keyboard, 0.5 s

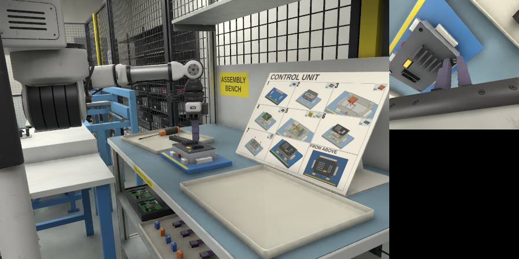R -6 230 996, 0 100 0, 9 0 100, 12. Base. Camera 1145, -1 20 98, 100 5 0

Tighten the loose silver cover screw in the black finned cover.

> a1 i1 q64 x1
